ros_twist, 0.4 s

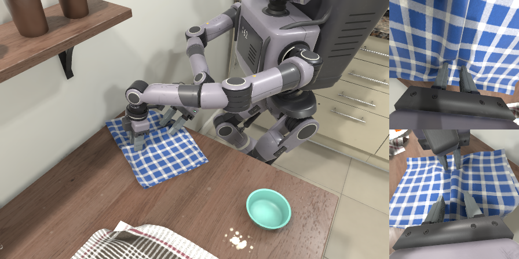R 509 211 784, 72 34 -60, 44 -90 2, 46. L 628 263 776, 16 6 -98, -29 96 1, 29. Camera 588 935 1486, -17 -69 -70, -97 22 2

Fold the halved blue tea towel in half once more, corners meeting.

right_twist: {linear: {x: -0.001, y: 0.000, z: -0.023}, angular: {x: 0.00, y: 0.00, z: 0.00}}
right_gripper: {position: 0.046}
left_twist: {linear: {x: 0.000, y: 0.000, z: 0.000}, angular: {x: 0.00, y: 0.00, z: 0.00}}
left_gripper: {position: 0.029}
